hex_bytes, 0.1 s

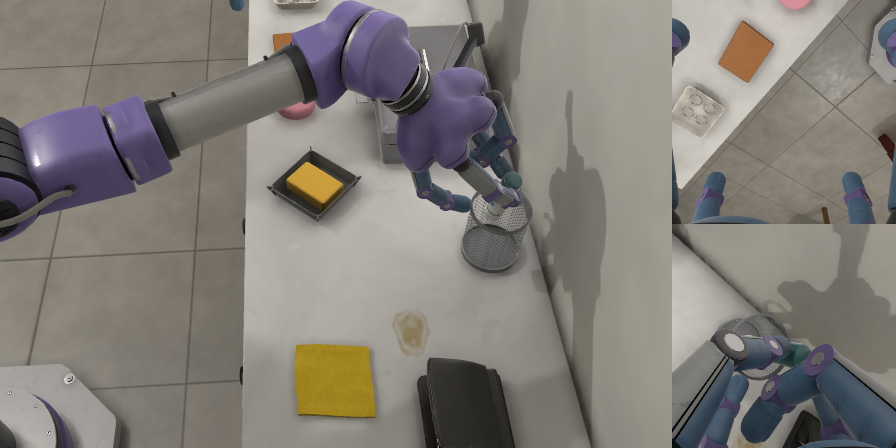R 210 689 594, 69 73 -2, 6 -8 -100, 19, tips 0 -5 175, -26 0 114, 0 33 185, -68 0 182. L -141 627 978, 0 100 0, -2 0 -100, 195, tips 0 110 179, 110 0 179, 0 -110 179, -110 0 179. Camera 1650, 0 80 60, 100 0 0

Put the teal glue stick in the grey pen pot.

7E57F481F800800800FA7800800800800800800800800800800800800800800800800800800000800800800800800800800800800800800800
